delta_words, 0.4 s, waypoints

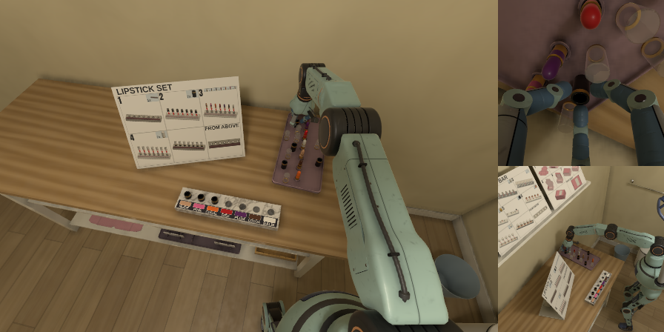R 205 703 709, 0 98 18, -99 -2 10, 24, tips 0 -20 147, 18 10 147, -17 10 146. Base. Head -3 56. Camera 746, 0 83 56, 100 0 0

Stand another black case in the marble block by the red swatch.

R down 5 close 1t500500500i500500500m500500500 B500500500 E497502
